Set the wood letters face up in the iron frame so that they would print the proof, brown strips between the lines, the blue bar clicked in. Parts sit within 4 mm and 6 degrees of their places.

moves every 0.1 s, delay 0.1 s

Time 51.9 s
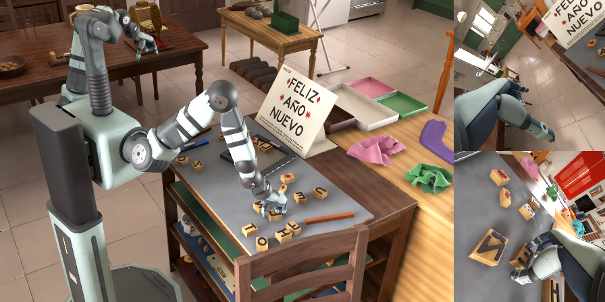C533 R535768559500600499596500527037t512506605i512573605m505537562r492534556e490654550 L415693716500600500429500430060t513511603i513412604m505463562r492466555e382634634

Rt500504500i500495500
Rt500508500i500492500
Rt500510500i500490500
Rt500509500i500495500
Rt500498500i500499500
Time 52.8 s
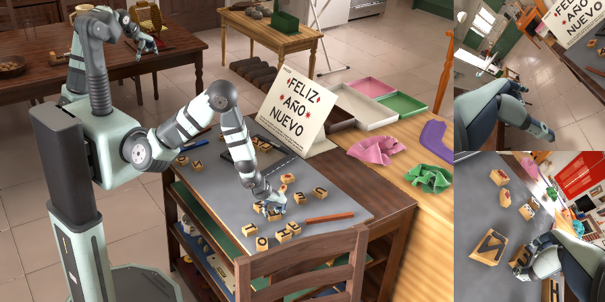C533 R535768559500600499596500527025t513512604i513563605m505537561r492534554e490653550 L415693716500600500429500430060t513511603i513412604m505463562r492466555e382634634

Rt500514498i501487498m500500497r500500498
Rr500500498
Rm500500497r500500498
R499497500t501514498r500500498
R499487501
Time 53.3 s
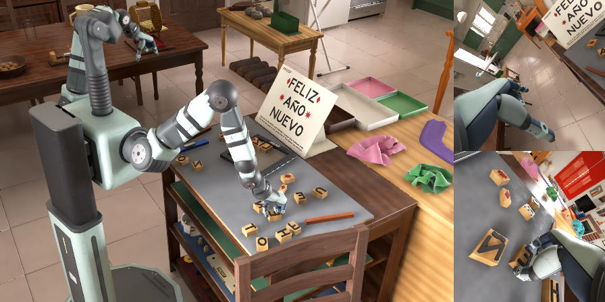C533 R535768559500600499596500527024t512513604i512563605m505537557r492534551e490653550 L415693716500600500429500430060t513511603i513412604m505463562r492466555e382634634

R499477502m500500498r500500498
R499474506500499500500
R499475512500498500500
R501478524501496500500m500501498r500501499
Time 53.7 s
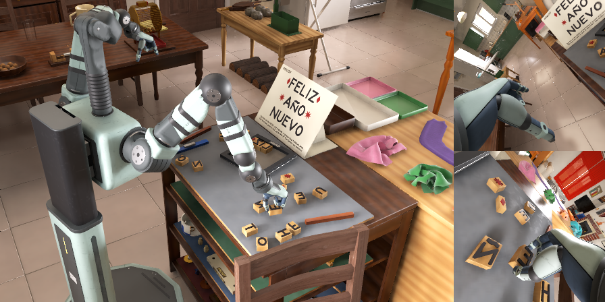C533 R535760560500600499596500527024t512513604i512563605m505537555r492534549e484648552 L415693716500600500429500430060t513511603i513412604m505463562r492466555e382634634

R502482537500494500500
R503489550500493500500
R502496559500491500500
R502500565500490500500i502487497r500501499
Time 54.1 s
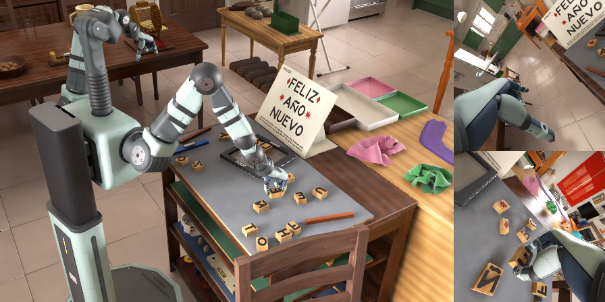C533 R536753575500600500594500534025t512513604i512563605m505538553r492535548e479644561 L415693716500600500429500430060t513511603i513412604m505463562r492466555e382634634

R502500567500489500500
R503500567501489500500
R504500567501490500500
R504500567500490500500
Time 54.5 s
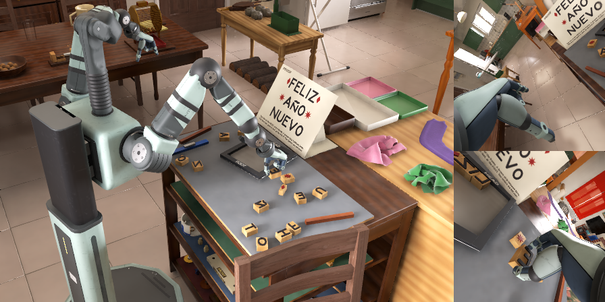C533 R538753599500600499588501547025t512513604i512562605m505538553r492536547e478648576 L415693716500600500429500430060t513511603i513412604m505463562r492466555e382634634

R504500567500490499500
R504500566501490499500
R504500561501490500500
R503501552501491500500
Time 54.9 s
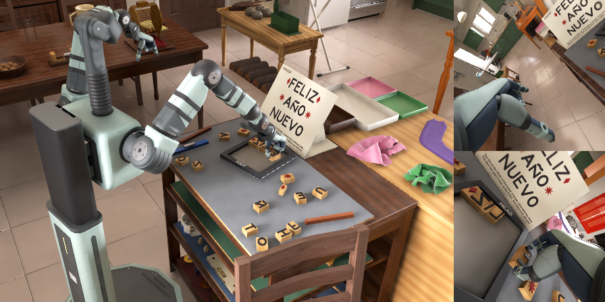C533 R540754632500600499579500561025t512513604i512562605m505538553r492536547e479656589 L415693716500600500429500430060t513511603i513412604m505463562r492466555e382634634

R501503543501493500500
R499503529500496499500
R499503516500497499500
R500506506
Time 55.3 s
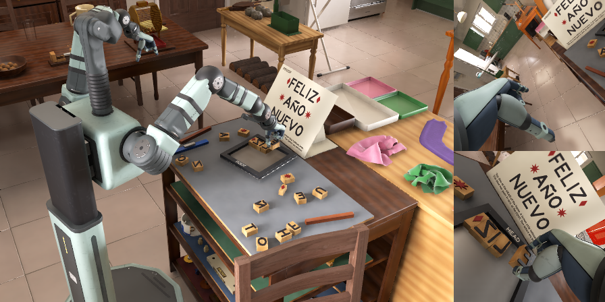C533 R541755650500600499573501569025t512513604i512562605m505538553r492536547e480664597 L415693716500600500429500430060t513511603i513412604m505463562r492466555e382634634

R500509501
R500507498
hold
R500500499
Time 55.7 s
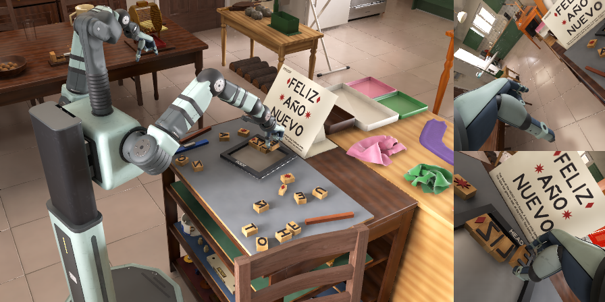C533 R542759652500600500572500570025t512513604i512562605m505538553r492536547e481667598 L415693716500600500429500430060t513511603i513412604m505463562r492466555e382634634

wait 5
R499499498
hold
R500499498
hold
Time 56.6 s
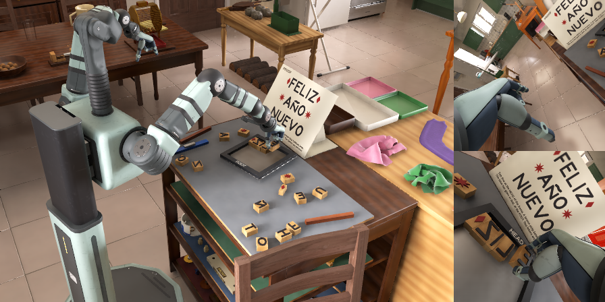C533 R542759652500600500572500570025t512513604i512562605m505538553r492536547e481667598 L415693716500600500429500430060t513511603i513412604m505463562r492466555e382634634

hold
R500506499
R501513499
R501514499
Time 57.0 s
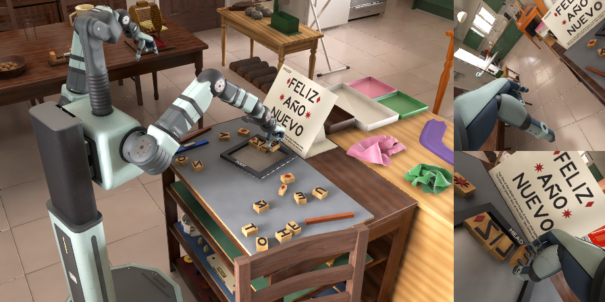C533 R542760652500600500572500570025t512513604i512562605m505538553r492536547e482667598 L415693716500600500429500430060t513511603i513412604m505463562r492466555e382634634

R499510500
R496506502
R494503504
R496503503
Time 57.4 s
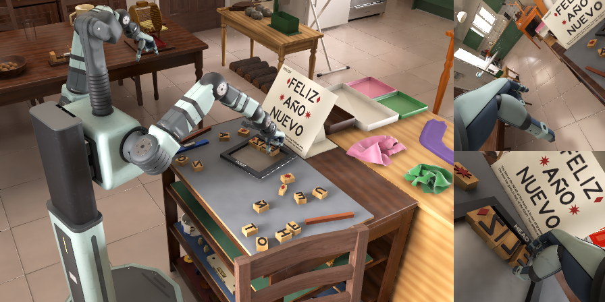C533 R542765652500600500572500570025t512513604i512562605m505538553r492536547e483670599 L415693716500600500429500430060t513511603i513412604m505463562r492466555e382634634

R498504501
hold
hold
hold
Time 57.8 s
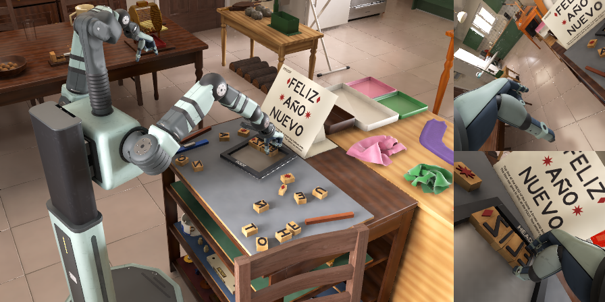C533 R541766653500600500572500570025t512513604i512562605m505538553r492536547e483671600 L415693716500600500429500430060t513511603i513412604m505463562r492466555e382634634

R499499499
Rt500510499i501490499
Rt500503500i501497500
Rt500499500i500501500
hold
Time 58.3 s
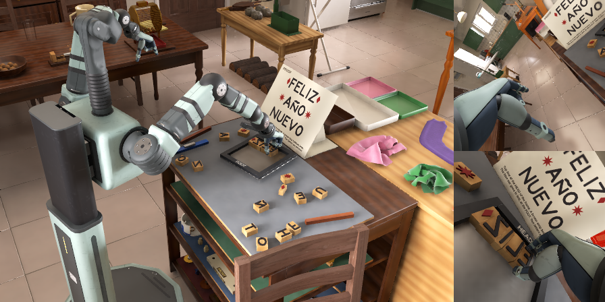C533 R541766653500600500572500570025t512513604i512563605m505538553r492536547e483671600 L415693716500600500429500430060t513511603i513412604m505463562r492466555e382634634

Rt500499500
Ri500501500
Rt500497500i500503500
Ri500503500
Rt500498500i500503500m500500501r500500501
Rt500501500m500499505r500499504
R500498499r500499504
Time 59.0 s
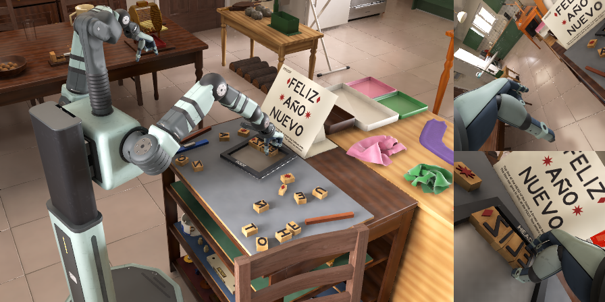C533 R541766653500600500572500570031t512509604i512567605m505538553r492536547e483671600 L415693716500600500429500430060t513511603i513412604m505463562r492466555e382634634

R500488499m500500505r500499505
R501478499t501500500i500501500m500500505r500499504
R500476495500502500500r500499504
R499481488500505500500t500499500m500499503
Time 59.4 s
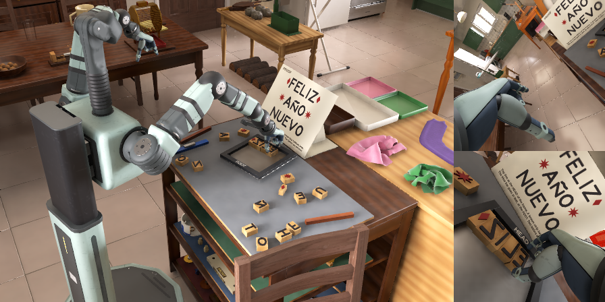C533 R541763653500600500572500570030t512510604i512568605m505537558r492534552e482669599 L415693716500600500429500430060t513511603i513412604m505463562r492466555e382634634

R500484479500509500500
R502487469500513500500i501501500
R504490458500518500500
R505493449500523500500t500499500i500501500
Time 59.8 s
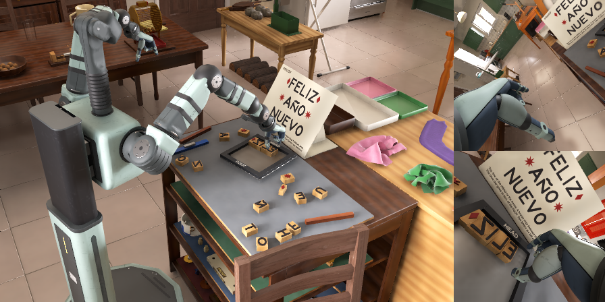C533 R542755645500600500580500560031t513509604i512569605m505536562r492533555e479661596 L415693716500600500429500430060t513511603i513412604m505463562r492466555e382634634

R505496442500526500500
R505498439500528500500t500499500i500501500
R505499436500530500500i500501500
R504499435499530500500t500499500i500501500e498492492
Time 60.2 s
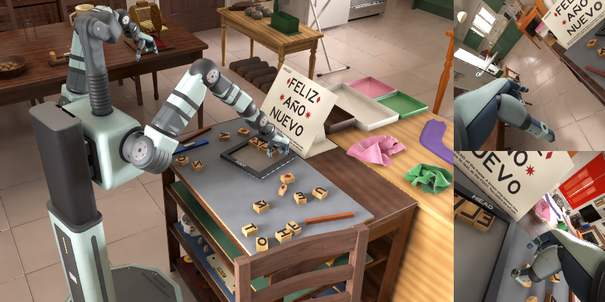C533 R544753622500600500596500527032t512509604i513570605m505536562r492533555e477654589 L415693716500600500429500430060t513511603i513412604m505463562r492466555e382634634

R504498433499530500500e499493491
R503497434499530500500t500499500i500501500
R504498435500529500500t500499500
R505498435500530500500t500499500i500501500
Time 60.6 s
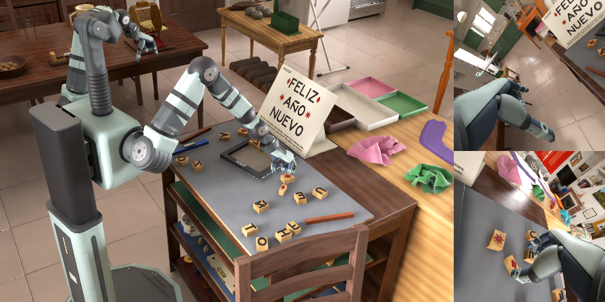C533 R545753597500600500599500489033t512508604i513571605m505536562r492533555e476651584 L415693716500600500429500430060t513511603i513412604m505463562r492466555e382634634

R507499434499530500500t500499500
R508500434499529500500t500499500i500501500
R506501437500527500500
R504503444500525500500t500499500i500501500
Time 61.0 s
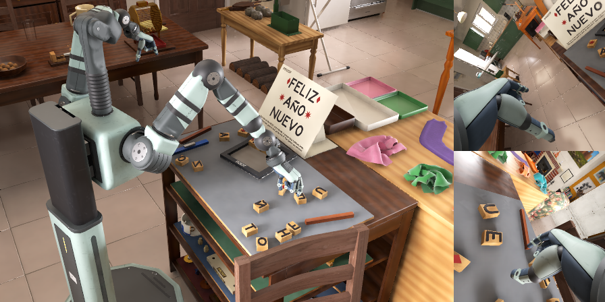C533 R548752569500600500585500448034t512507605i513572605m505536562r492533555e481651577 L415693716500600500429500430060t513511603i513412604m505463562r492466555e382634634

R502505454499520500500
R501507464499516500500
R500509477500511500500
R499509486500507499500
